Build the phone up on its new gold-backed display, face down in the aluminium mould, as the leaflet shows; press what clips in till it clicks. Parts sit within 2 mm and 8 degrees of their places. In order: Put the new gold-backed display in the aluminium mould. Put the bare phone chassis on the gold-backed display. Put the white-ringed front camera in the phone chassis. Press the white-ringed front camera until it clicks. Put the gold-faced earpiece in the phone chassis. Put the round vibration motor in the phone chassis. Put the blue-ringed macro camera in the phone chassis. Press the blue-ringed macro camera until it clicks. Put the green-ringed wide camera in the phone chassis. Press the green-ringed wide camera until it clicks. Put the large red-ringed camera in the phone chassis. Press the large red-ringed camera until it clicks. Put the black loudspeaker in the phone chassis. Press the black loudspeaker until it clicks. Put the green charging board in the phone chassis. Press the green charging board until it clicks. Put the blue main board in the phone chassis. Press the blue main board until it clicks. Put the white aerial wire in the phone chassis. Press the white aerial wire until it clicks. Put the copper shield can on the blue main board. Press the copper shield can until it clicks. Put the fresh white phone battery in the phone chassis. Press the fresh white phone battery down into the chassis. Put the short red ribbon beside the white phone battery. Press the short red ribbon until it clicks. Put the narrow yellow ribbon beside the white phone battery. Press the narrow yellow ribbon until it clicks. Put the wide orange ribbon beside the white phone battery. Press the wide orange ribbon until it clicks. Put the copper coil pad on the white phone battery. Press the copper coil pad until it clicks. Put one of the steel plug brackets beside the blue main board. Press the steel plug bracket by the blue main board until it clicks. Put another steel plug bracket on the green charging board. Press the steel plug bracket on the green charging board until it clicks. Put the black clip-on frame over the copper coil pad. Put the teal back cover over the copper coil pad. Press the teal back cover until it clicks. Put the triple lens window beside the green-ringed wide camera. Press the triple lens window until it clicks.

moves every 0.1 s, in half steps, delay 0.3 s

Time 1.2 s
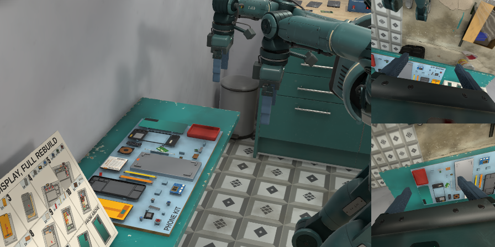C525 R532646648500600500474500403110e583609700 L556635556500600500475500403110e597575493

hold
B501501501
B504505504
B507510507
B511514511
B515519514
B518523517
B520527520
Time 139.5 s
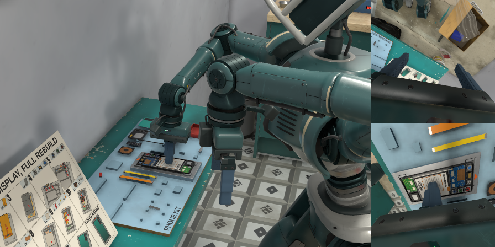C525 R497704613500600500404499528000e537624670 L523635472500600500508500400110e582575425

R500508500
hold
hold
R492490498
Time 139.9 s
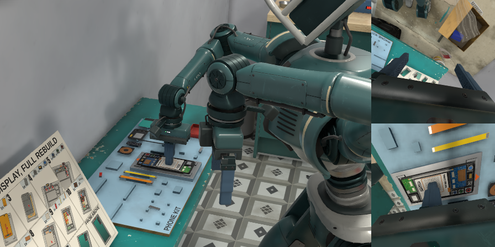C525 R497705613500600501404499528000e537624670 L523635472499600500508500400110e582575425

R481476495500496500516
R453474489500490500500
R426482482500486500500
R410490480500484500500
R409496481500484500500e442498451
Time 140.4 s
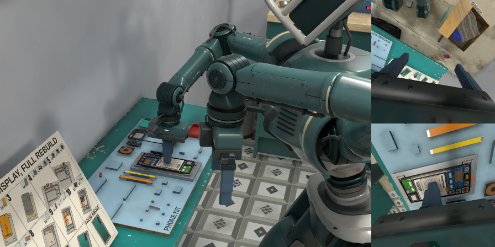C525 R495703612500600500404500526000e536624670 L523635472500600500508500400110e582575425

R408498479500484500500e444500447
R408500479500484500500e447502443
R409504481501484502500
R411506481501484502500
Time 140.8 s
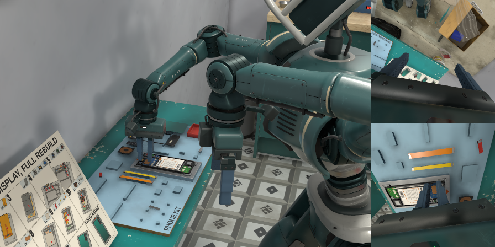C525 R476700608500600500401500515016e525623661 L523635472500600500508500400110e582575425

R426512482498484501500
R440522485498484501500
R463526492501486502500
R482524497501490502500
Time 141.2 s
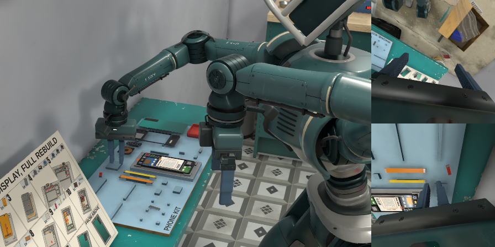C525 R456701604501600501400501503016e513625647 L523635472500600500508500400110e582575425

R493516500
hold
hold
hold
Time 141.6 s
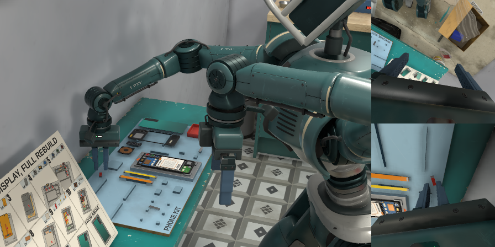C525 R447706602501600501400501492016e508629638 L523635472499600500508500400110e582575425

R501508502500498500500
R501514502500496500500
R501516502
R500512500
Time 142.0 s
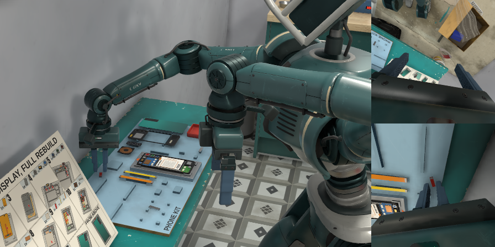C525 R447707602500600500400500492016e508629638 L523635472500600500508500400110e582575425

R500506500
R500502500
R500502500500500500491
hold
